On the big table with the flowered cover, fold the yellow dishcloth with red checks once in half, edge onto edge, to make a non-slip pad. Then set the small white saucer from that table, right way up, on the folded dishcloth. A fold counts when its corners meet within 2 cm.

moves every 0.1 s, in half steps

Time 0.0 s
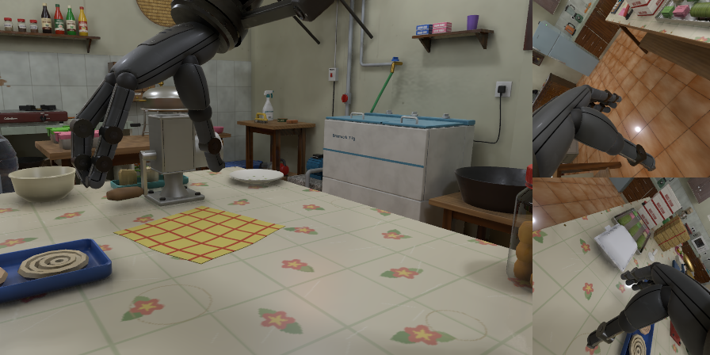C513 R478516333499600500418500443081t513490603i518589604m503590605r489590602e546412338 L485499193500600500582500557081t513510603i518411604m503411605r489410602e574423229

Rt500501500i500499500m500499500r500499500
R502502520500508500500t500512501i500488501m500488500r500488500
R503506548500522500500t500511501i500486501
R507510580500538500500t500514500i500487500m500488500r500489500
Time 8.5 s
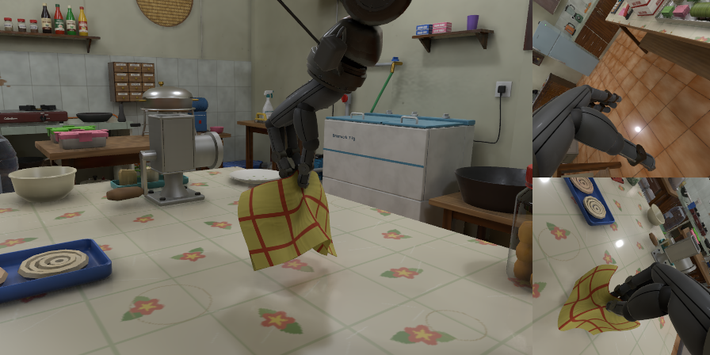C513 R508526372508599493423511562000t512532605i517545606m503545605r490539602e548410334 L485499193501600500582500557081t513510603i518411604m503411605r489410602e574423229

hold
Ri500498499
hold
hold
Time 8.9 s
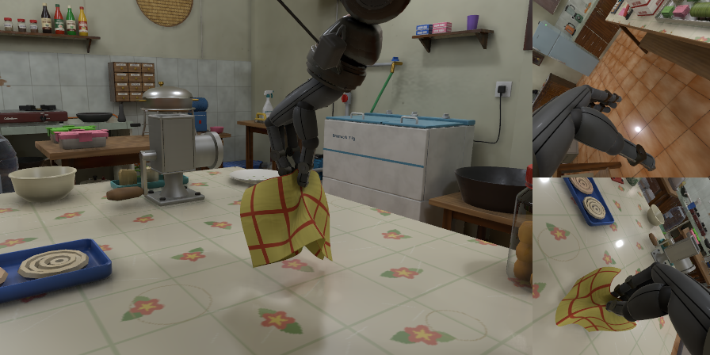C513 R508526372508599493423511562000t512532605i517545605m503545605r490539602e548410334 L485499193501600500582500557081t513510603i518411604m503411605r489410602e574423229

hold
Ri500498500
hold
hold
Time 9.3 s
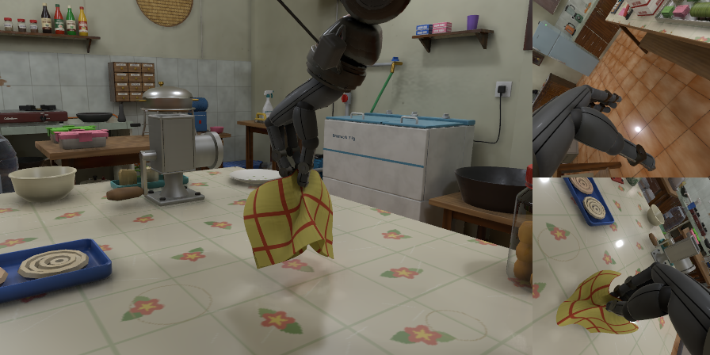C513 R508526372508599493423511562000t512532605i518544606m503545605r490538602e548410334 L485499193501600500582500557081t513510603i518411604m503411605r489410602e574423229

Rt500502499
hold
hold
hold
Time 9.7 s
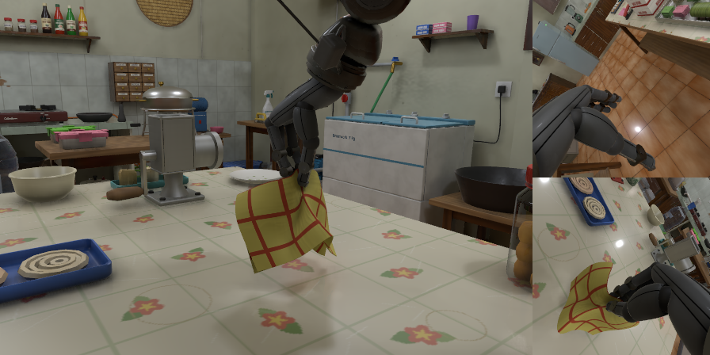C513 R508526372508599493423511562000t512532605i518544606m503545605r490538602e548410334 L485499193501600500582500557081t513510603i518411604m503411605r489410602e574423229

hold
hold
hold
hold
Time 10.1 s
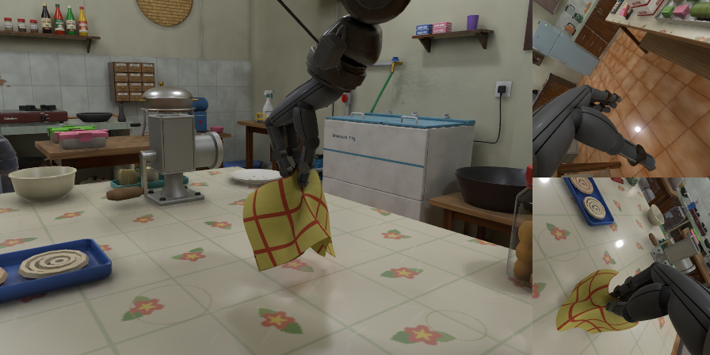C513 R508526372508599493423511562000t512532605i518544606m503545605r490538602e548410334 L485499193501600500582500557081t513510603i518411604m503411605r489410602e574423229

hold
hold
hold
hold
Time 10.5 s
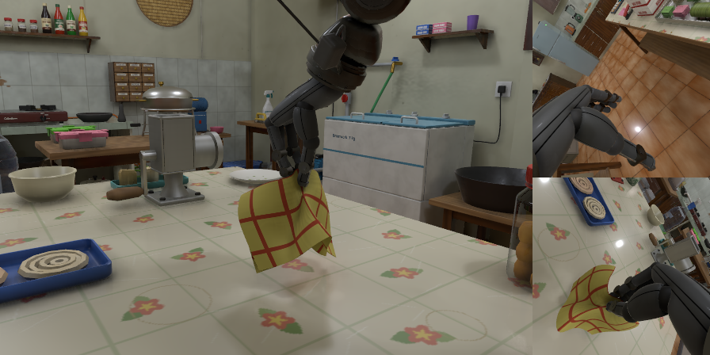C513 R508526372508599493423511562000t512532605i518544606m503545605r490538602e548410334 L485499193501600500582500557081t513510603i518411604m503411605r489410602e574423229

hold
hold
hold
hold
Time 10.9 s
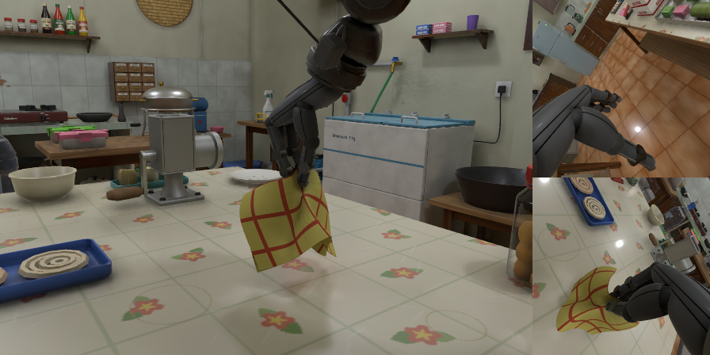C513 R508526372508599493423511562000t512532605i518544606m503545605r490538602e548410334 L485499193501600500582500557081t513510603i518411604m503411605r489410602e574423229

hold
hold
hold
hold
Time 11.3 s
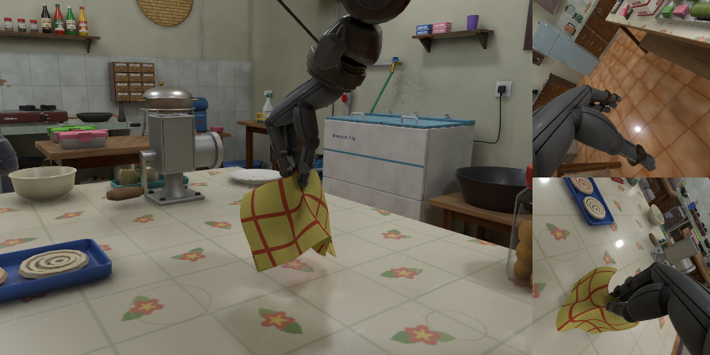C513 R508526372508599493423511562000t512532605i518544606m503545605r490538602e548410334 L485499193501600500582500557081t513510603i518411604m503411605r489410602e574423229

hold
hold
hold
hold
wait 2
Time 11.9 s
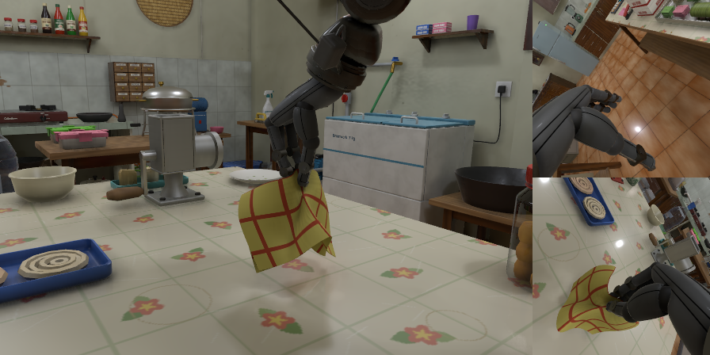C513 R508526372508599493423511562000t512532605i518544606m503545605r490538602e548410334 L485499193501600500582500557081t513510603i518411604m503411605r489410602e574423229

R479500519501500501500
R454498539
R433498557501500501500
R424498565503500503500
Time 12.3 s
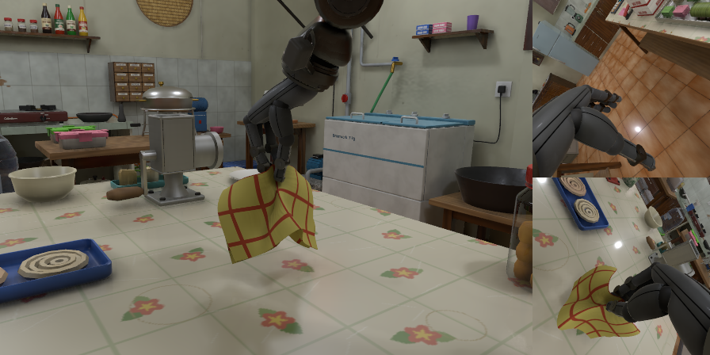C513 R499525379507600494422509562000t512532605i518544606m503545605r490538602e544413338 L485499193501600500582500557081t513510603i518411604m503411605r489410602e574423229

R430498563503500506500
R439498552
R445498547503500503500
R440498553503500503500
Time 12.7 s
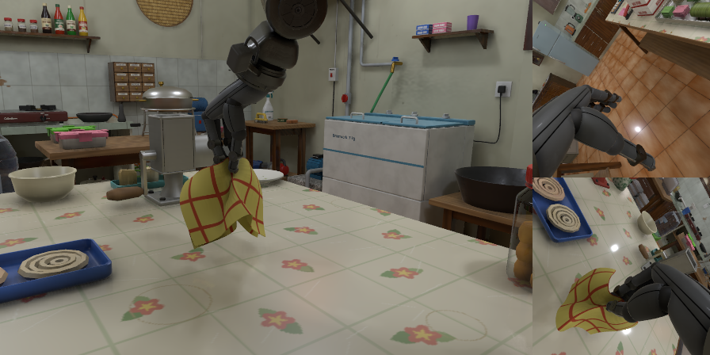C513 R486525390505600496422507562000t512532605i518544606m503545605r490538602e542420348 L485499193501600500582500557081t513510603i518411604m503411605r489410602e574423229

R429500561501500504500
R424502568503500506500
R420504566503500506500
R420504564503500506500
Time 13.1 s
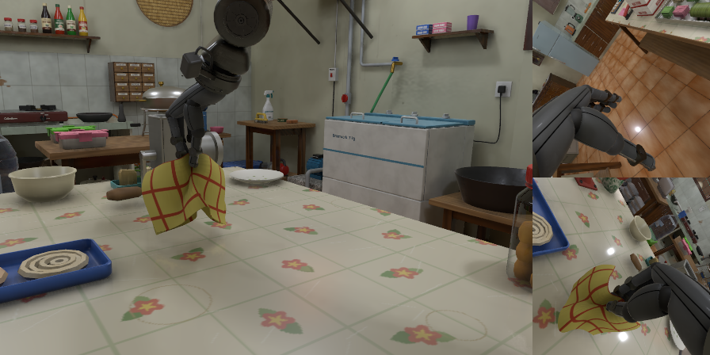C513 R469526405503600498422503563000t512532605i518544606m503545605r490538602e541432362 L485499193500600500582500557081t513510603i518411604m503411605r489410602e574423229

R421504565504500504500
R443506551505500506500
R478506520508500509500
R500506500511500512500 L501498499
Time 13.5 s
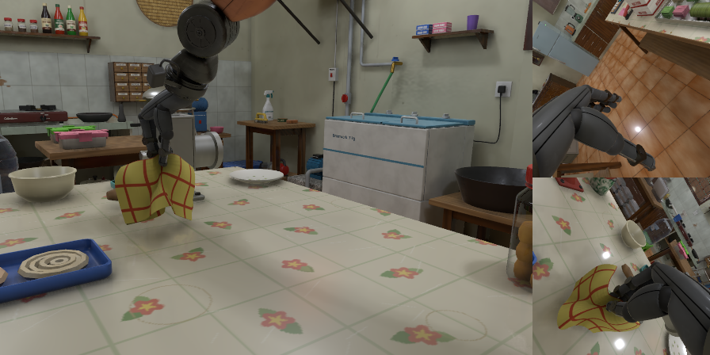C513 R457528415500600500422499563000t512532605i518544606m503545605r490538602e536443367 L485499193501600500582500557081t513510603i518411604m503411605r489410602e574423229

R507504493512500513500
R509514492509500513500
R507512493508500512500
R512514489508500512500
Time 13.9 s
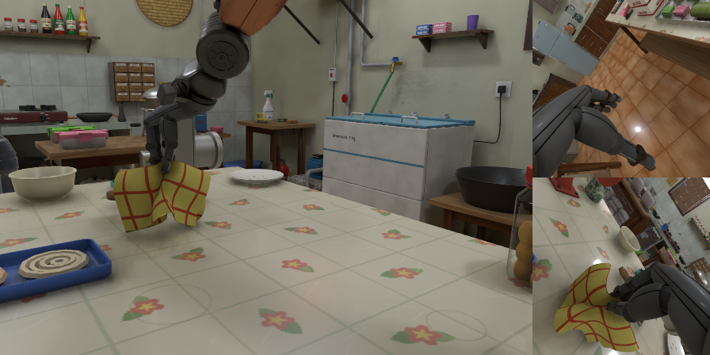C513 R458530413489599508423486562000t512532604i518544606m503545605r490538602e529440358 L485498193501600500582500557081t513510603i518411604m503411605r489410602e574423229

R519506488512500513500
R522504488512502513500
R523506490512502513500
R526512487513500515500
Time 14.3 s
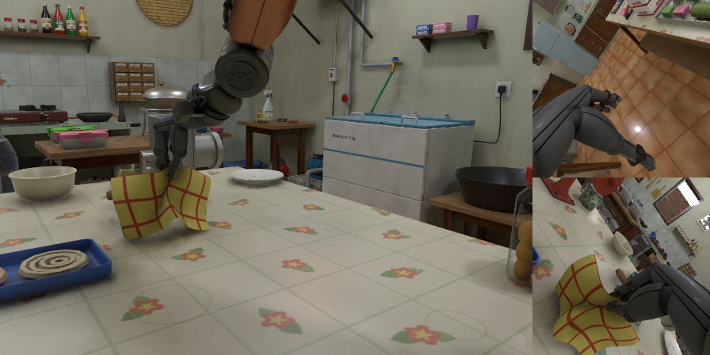C513 R462532411479596516425474561000t512532604i518544606m503545605r490538602e520439345 L485498193501600500582500557081t513510603i518411604m503411605r489410602e574423229

R532520476517500519500
R543530467521500524500
R550534463524500527500
R552536462523502528500
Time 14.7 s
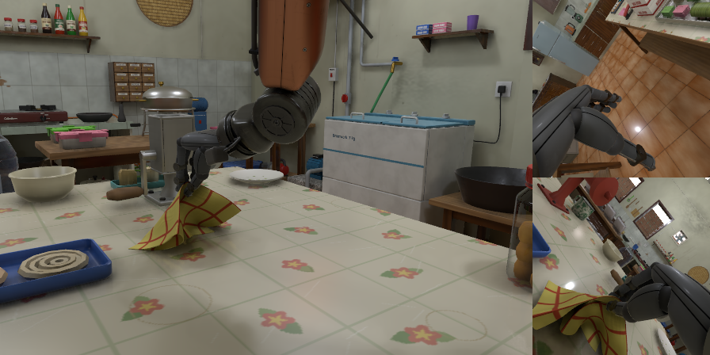C513 R470537404463588529431453555000t512532604i518544606m503545605r490538602e513445339 L485499193501600500582500557081t513510603i518411604m503411605r489410602e574423229

R550536463519502524500
R549536462515500516500e475558493
R549534462512500513500e478558493
R546534461509500513500
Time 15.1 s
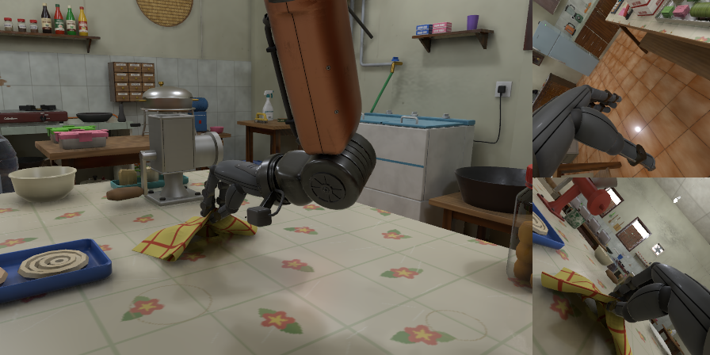C513 R480545396452578540439438549000t512532604i518544606m503545605r490538602e508458337 L485499193501600500582500557081t513510603i518411604m503411605r489410602e574423229

R549532462507500510500
R550526460
R543518464501498501500
R534512472
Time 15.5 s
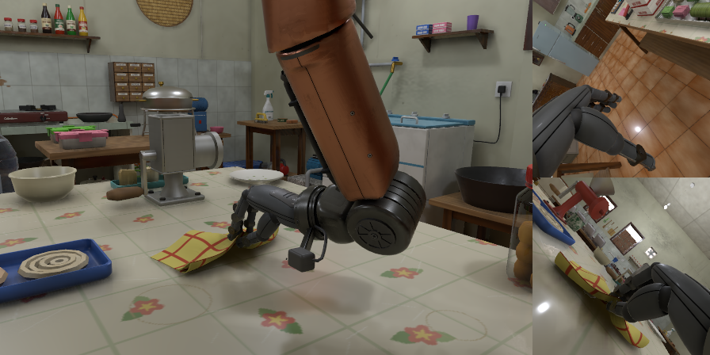C513 R490551388448574542442433546000t512532604i518544606m503545605r490538602e506467337 L485498193501600500582500557081t513510603i518411604m503411605r489410602e574423229

R521508484
hold
R501500499
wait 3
R500498500i500499499r500501500
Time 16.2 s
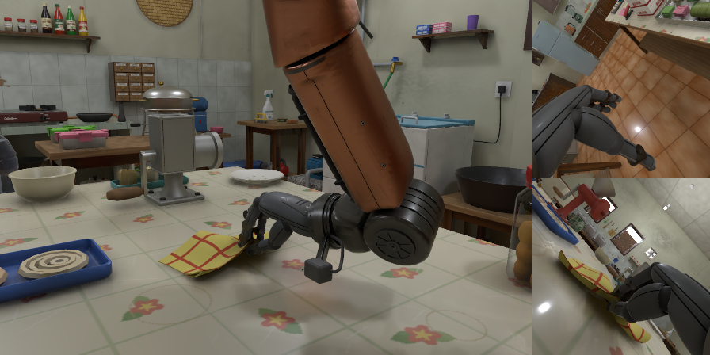C513 R493552386448574542442433546000t512532604i518544606m503545605r490538602e505469337 L485498193501600500582500557081t513510603i518411604m503411605r489410602e574423229

Rt500498500i500503500m500504500r499507500
R500498500t500493500i500509500m500509500r500511500
Rt500490500i500512500m500511500r499517500
Rr500513500
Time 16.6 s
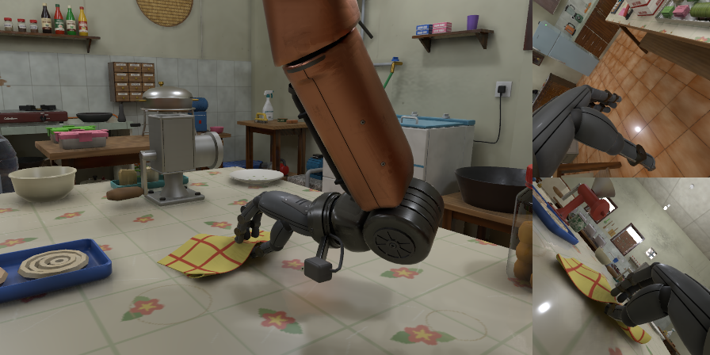C513 R493552386448574542442433546016t512525604i518553606m503554605r489552602e505468337 L485498193501600500582500557081t513510603i518411604m503411605r489410602e574423229

hold
Rr501503500
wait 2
R500498500
R500496500
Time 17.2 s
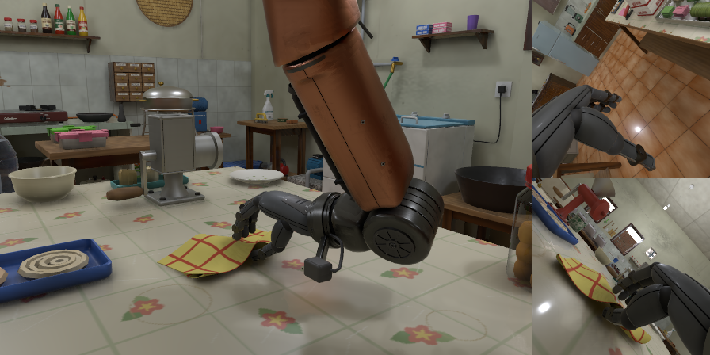C513 R493551386448574542442433546022t512522604i518557606m503556605r490557602e505468337 L485498193501600500582500557081t513510603i518411604m503411605r489410602e574423229

hold
R503498497
R512498492
R521496484
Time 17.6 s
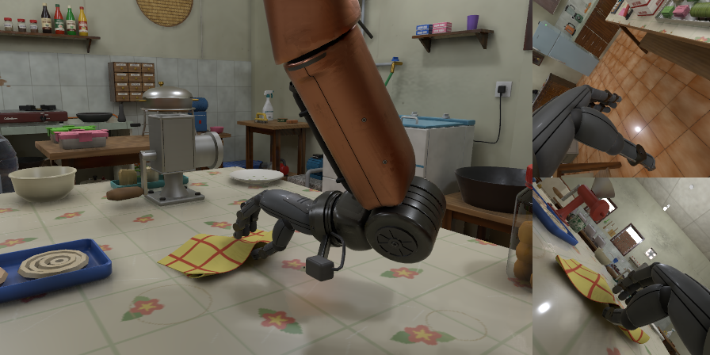C513 R494551385448574542442433546022t512522604i518557606m503556605r490557602e505468337 L485498193501600500582500557081t513510603i518411604m503411605r489410602e574423229

R527492479
R525478480496500496500
R512456489487500485500
R503444497481500479500
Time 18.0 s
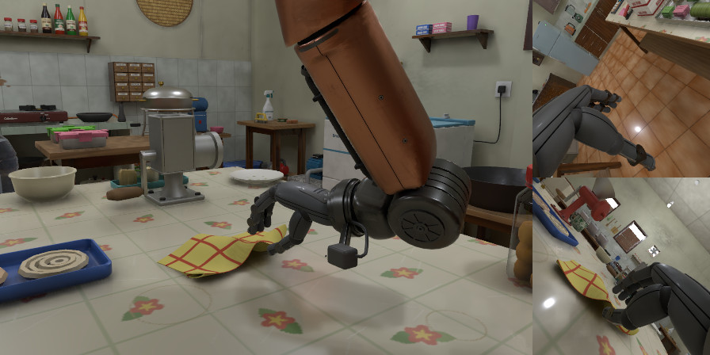C513 R498546382452579539439438549022t512522604i518557606m503556605r490557602e506461336 L485499193501600500582499557081t513510603i518411604m503411605r489410602e574423229

R500446500484500479500
R501460501489500485500
R500480500493500493500
R500494500
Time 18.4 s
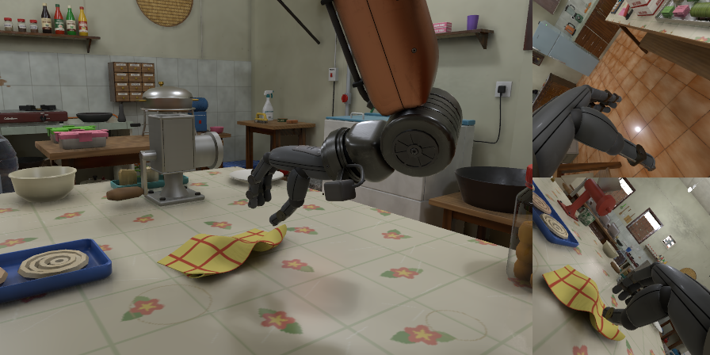C513 R499538381461586532433449554022t512522604i518557606m503556605r490557602e513443334 L485498193501600500582500557081t513510603i518411604m503411605r489410602e574423229

R500500500500500500500
hold
R497500503499506499500t500491500i500509500m500509500r500509500
R488500505495524497500t500480500i500520499m500518500r500516501
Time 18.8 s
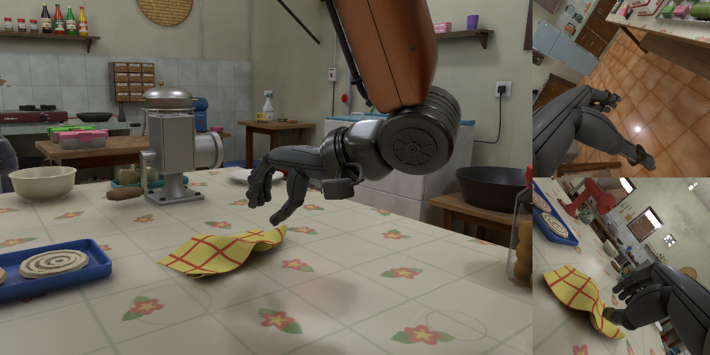C513 R499538382462587531433451556026t512521604i518559606m503558605r490559602e513443333 L485498193501600500582500557081t513510603i518411604m503411605r489410602e574423229

R480500507489542494500i500518500m500518500
R474500513484560491500m500512500r500512499
R469502514479568489500
R471504513479568489500e493490426
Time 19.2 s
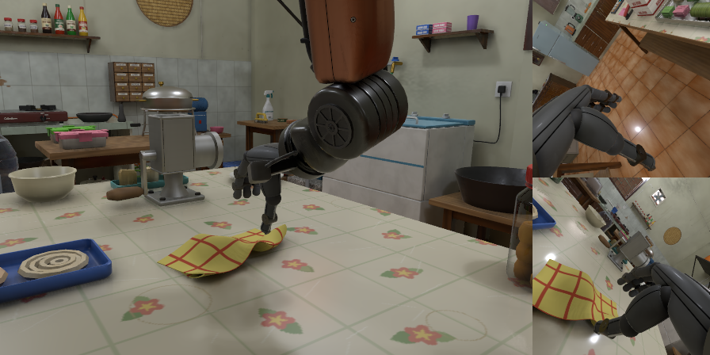C513 R495539384478592533454460579060t512503604i518576606m503576605r490574603e515435325 L485498193500600500582500557081t513510603i518411604m503411605r489410602e574423229

R475506511479562489500e471526392
R478502506485546495500e464548388
R484500503490532498500e470558403
R491502508493524498500e471578408
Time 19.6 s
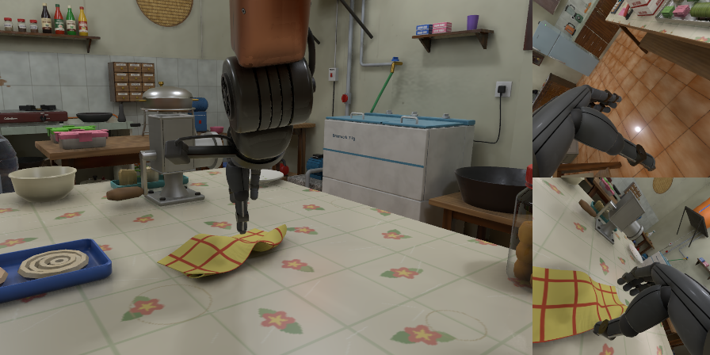C513 R490540386496597525490475596062t512502604i518576606m503576605r490577602e509443304 L485499193501600500582500557081t513510603i518411604m503411605r489410602e574423229

R488504508493520501500e472618394
R488500505494520500500e480630405
R493500504496522498500
R491502505492528500500e493582474
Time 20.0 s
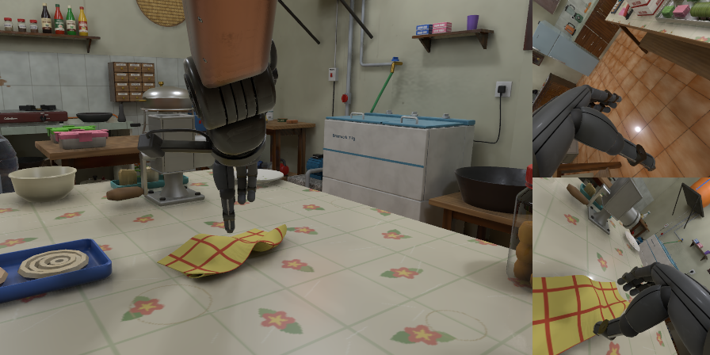C513 R487540387499598521504479598062t512502604i518576606m503576605r490577602e505467286 L485499192501600500582500557081t513510603i518411604m503411605r489410602e574423229

R482510513484546503500e488578511
R475514517478564506500
R475518517477574507500
R481522515480570507500
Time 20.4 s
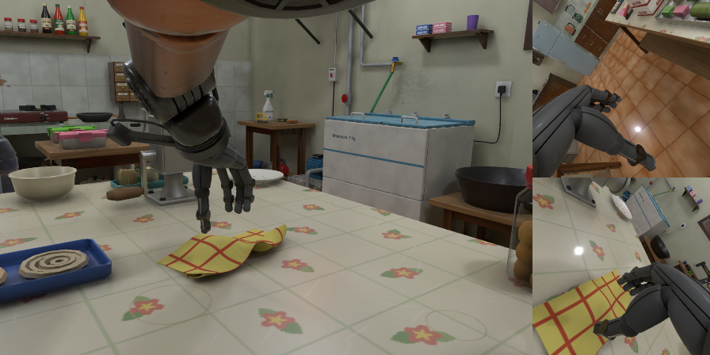C513 R482543389501600506545494589062t512502604i518576606m503576605r490577602e501481294 L485499193501600500582499557081t513510603i518411604m503411605r489410602e574423229

R487534509487544504500
R491542505494518503500
R496540501
R499532499
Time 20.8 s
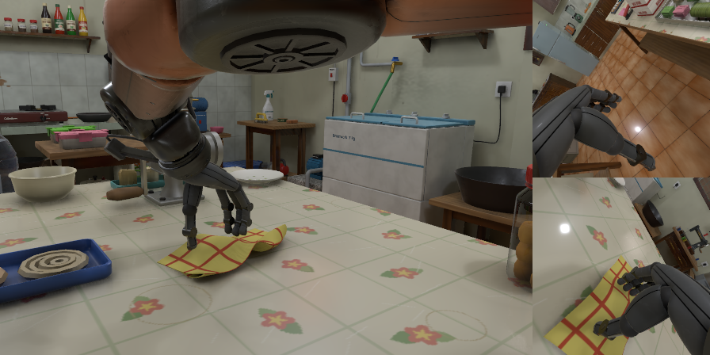C513 R480551391500600501563500578062t512502604i518576606m503576605r490577602e500486304 L485499193501600500582500557081t513510603i518411604m503411605r489410602e574423229

R501522499
R500514500
R500508500
hold
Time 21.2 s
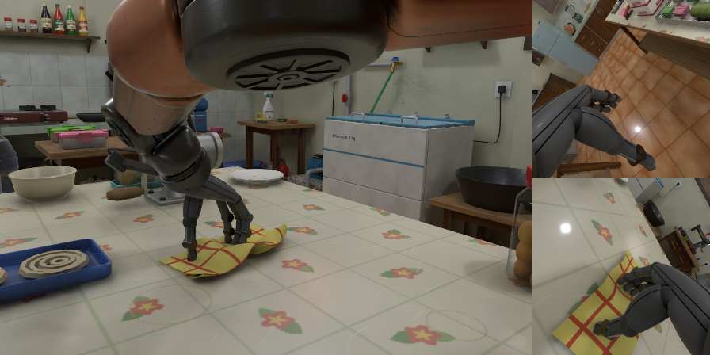C513 R480554390500600501563499578062t512502604i518577606m503576605r490577602e500488304 L485498193500600500582500557081t513510603i518411604m503411605r489410602e574423229

Rm501501500
Rt501500500i500500499
hold
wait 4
R499502499t500497501i500502501m500503501r500503500e500508500
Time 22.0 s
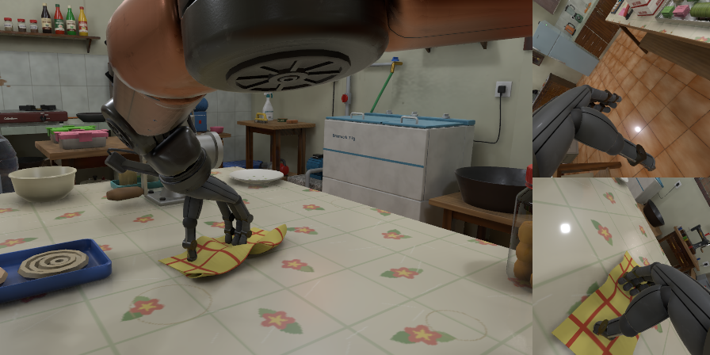C513 R480554390500600501563499578062t513502604i518577605m503577605r490577602e500488304 L485498193500600500582500557081t513510603i518411604m503411605r489410602e574423229

R497502497t500491500i500508500m500509500r500507500
R496502496t500491499i500509500m500510500
R496504496t501492499m500509500
R497502494i500503500m500507500
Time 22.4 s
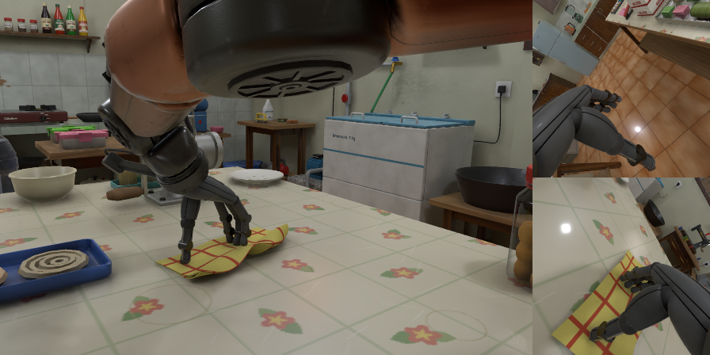C513 R479554390500600501562500578079t513494604i518586605m503584605r490583602e501489303 L485498193501600500582500557081t513510603i518411604m503411605r489410602e574423229

R497502497
R494502503t500501501i500499501m500502500r500497500
R488502508t500511502i500493501m500497500r500496500
R484502509t500523503i500487502m500492500
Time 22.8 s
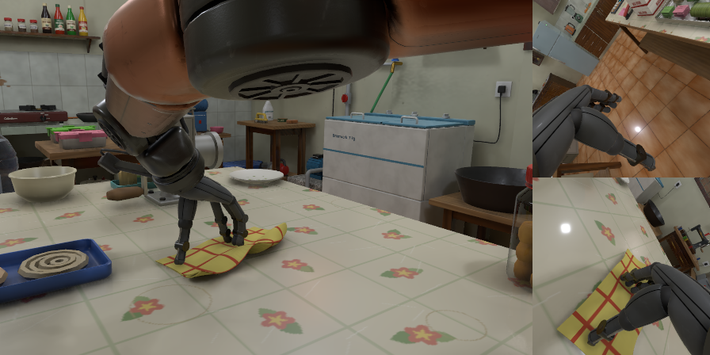C513 R478554390500600501563499578080t513493604i518585606m503587605r490581602e501489305 L485498193500600500582500557081t513510603i518411604m503411605r489410602e574423229

R482502510t501536501i499481502m500488500
R481504509t502540496i500479500m500488500
R484506509t502524496i500489499m500494500r500499500
Rt502515493i500481494m500482498r500492500
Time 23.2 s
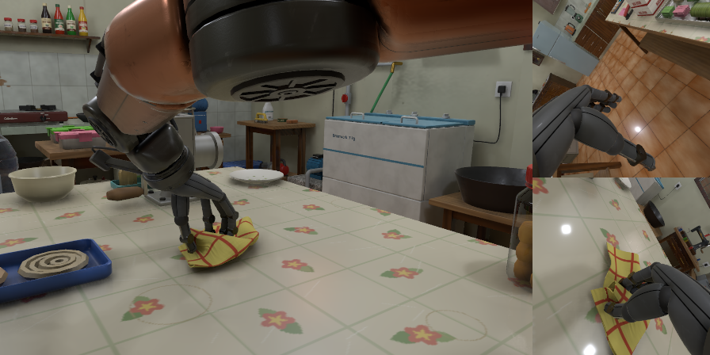C513 R474554392500600501563499578025t514532604i517565608m503573605r490580602e500490309 L485498193500600500582500557081t513510603i518411604m503411605r489410602e574423229

Rt501510494i501481494m500479498r500481500
Rt500503498i501486496m500482499r500473500
Rt499498501i500496500m500490500
Rt499495502i500500501m500496501
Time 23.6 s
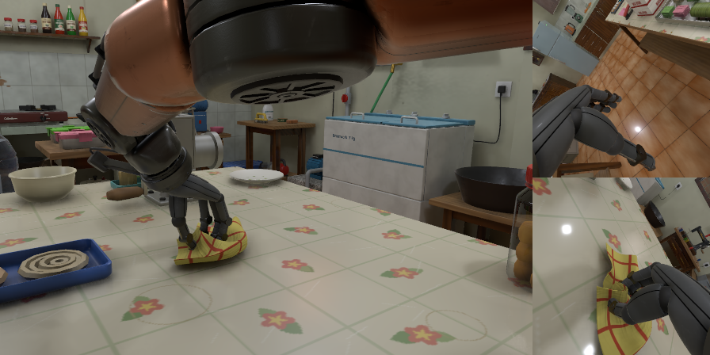C513 R474554392500600501562499578007t514534602i518550604m503556605r490555602e500490309 L485498193500600500582500557081t513510603i518411604m503411605r489410602e574423229

R499504499t499495501i500502501m500498500
Rt499497501i500501500m500498500r500497500
R499504499t499498501i500501501r500497500
Rt500498501i500502501
hold
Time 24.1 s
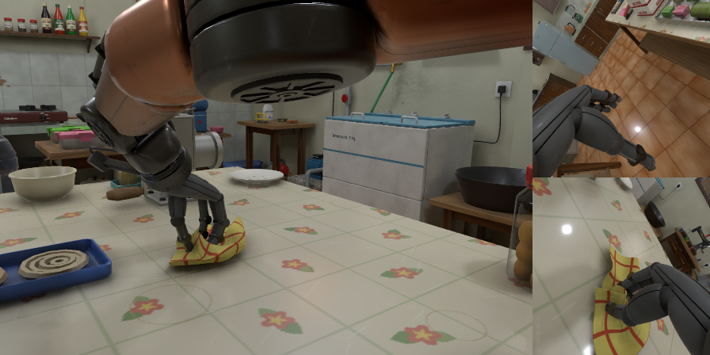C513 R474554392500600501562499578012t513528604i517550605m503555605r490550602e500490309 L485498193500600500582500557081t513510603i518411604m503411605r489410602e574423229

Ri500502500r500498500
Rt502486501i500511501m501512501r500510500
Rt502473501i500514502m501514502r501512501
Rt501470500i500518502m501515502r501515502
Ri500518501m500515501r500517501
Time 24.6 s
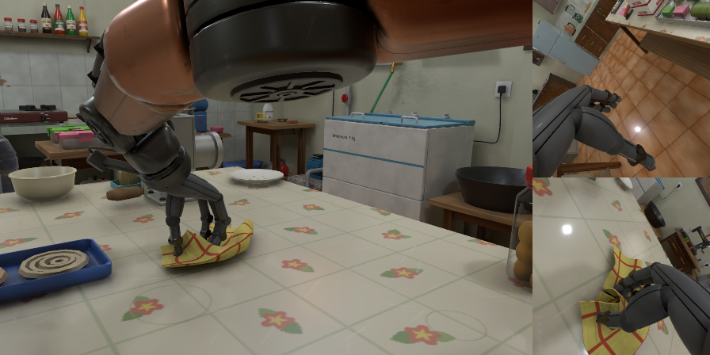C513 R474554392500600501562499578037t515512605i517559606m503563605r490559603e500490309 L485498192500600500582500557081t513510603i518411604m503411605r489410602e574423229

Ri500518500m500515500r500515500
Ri500516499m500514500r499514499
Ri500510499m500509500r500511498
Rm500505500
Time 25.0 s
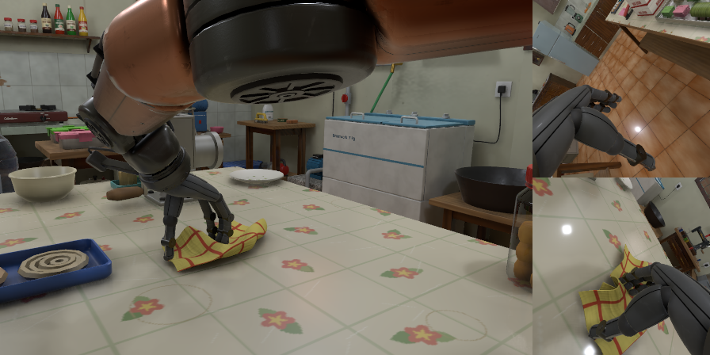C513 R473554392500600501562499578071t515496604i518580606m503579605r490579603e500490309 L485498193501600500582500557081t513510603i518411604m503411605r489410602e574423229

hold
hold
R503498503485500511500
R505492506475500520500
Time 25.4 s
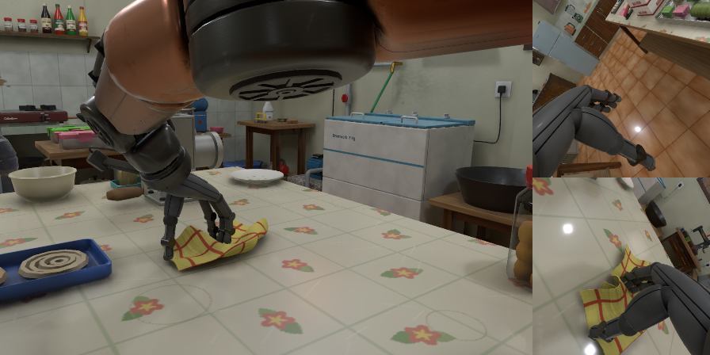C513 R474554392498600497562503578073t515496604i518581606m503580605r490582602e500488310 L485499192501600500582499557081t513510603i518411604m503411605r489410602e574423229

R509492510470500524500
R512492513473500521500
R516496521482500513500
R521500527e502498523
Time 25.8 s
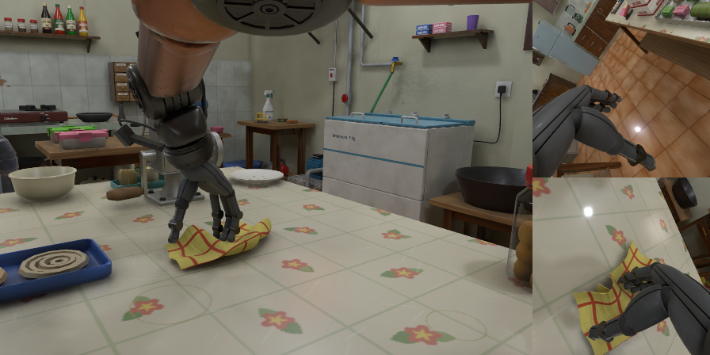C513 R475551394485597481561524576072t515496604i518581606m503580605r490582602e500479317 L485498193500600500582500557081t513510603i518411604m503411605r489410602e574423229

R524502530e503504519
R527504533
R528504534
R528502534
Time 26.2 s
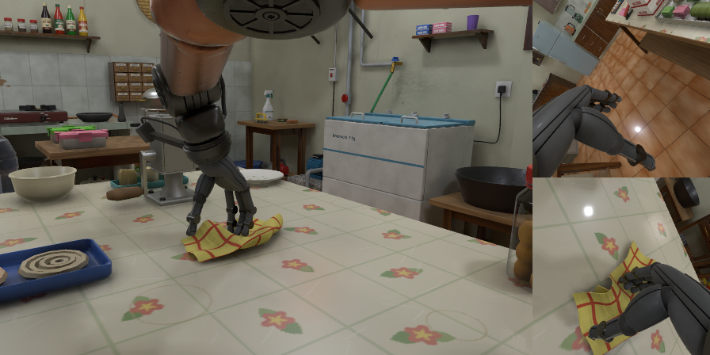C513 R481551401484597480560525576072t515496604i518581606m503579605r490582602e501479322 L485498193500600500582500557081t513510603i518411604m503411605r489410602e574423229

R527502530
R525504528
R521502524
R515502519
